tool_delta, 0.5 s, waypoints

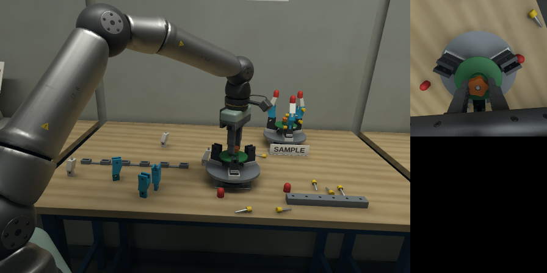R 94 355 814, 0 100 0, -50 0 -87, 29. Base. Camera 465, 1 37 93, 100 -3 0

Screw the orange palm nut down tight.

R499499501500500578472
